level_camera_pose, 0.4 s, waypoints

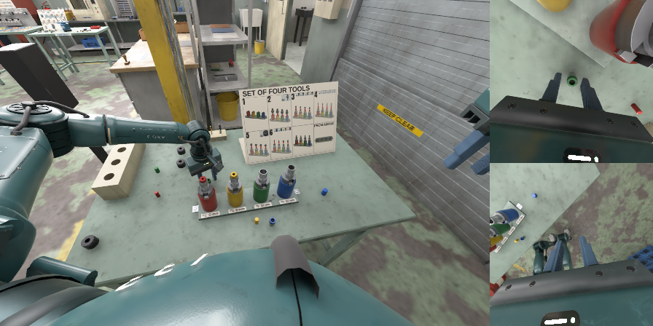R 391 218 209, 0 100 0, 95 -1 -32, 31. L -136 505 404, 0 100 0, -86 0 -51, 38. Base. Head 12 46. Camera 1321, 0 72 70, 100 0 0
R598554302500600500595499468031 L466626351500600500414500449038 B500500500 E500500

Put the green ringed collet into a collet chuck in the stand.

L466626351500600500414500449010
